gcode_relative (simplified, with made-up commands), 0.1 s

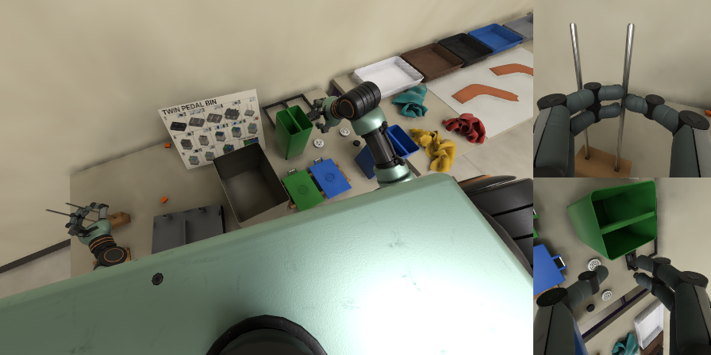R 520 -330 305, 57 -1 -82, 82 0 57, 32, tips 0 -25 146, 12 24 147, -12 24 146. L 443 557 198, 89 45 -2, 45 -89 1, 1, tips 0 11 130, 12 -6 130, -12 -8 131. Base. Camera 110 -16 815, 40 -11 -91, -27 -96 0

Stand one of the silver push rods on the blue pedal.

T1 G91 G1 X0.0 Y0.3 Z0.7 A0.0 B0.0 C0.0 S31.9
T2 G91 G1 X-0.2 Y-0.4 Z0.6 A0.0 B0.0 C0.0 S0.0
